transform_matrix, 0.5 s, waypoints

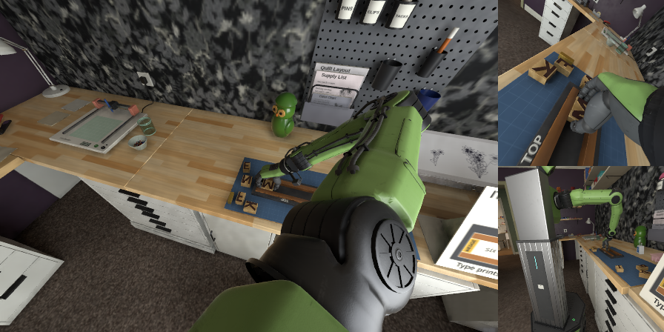R 337 -440 772, 0 0 -100, 90 43 0, 45, tips 15 17 124, 24 77 125, 7 77 125, -10 43 56. Base. Head -48 50. Camera 101 -58 1433, 43 -48 -77, -74 -67 0
matrix: -0.428 0.904 0.000 0.337 0.904 0.428 0.003 -0.440 0.003 0.001 -1.000 0.772; gripper: 0.045; thumb: 0.015 0.017 0.124; index: 0.024 0.077 0.125; middle: 0.007 0.077 0.125; ring: -0.010 0.043 0.056
base: 0.000 0.000 0.000
head: -0.837 0.871

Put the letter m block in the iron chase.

matrix: -0.433 0.902 0.001 0.338 0.902 0.433 0.004 -0.440 0.003 0.003 -1.000 0.771; gripper: 0.055; thumb: 0.015 0.012 0.124; index: 0.024 0.081 0.125; middle: 0.007 0.081 0.125; ring: -0.010 0.042 0.056
base: 0.000 0.000 0.001
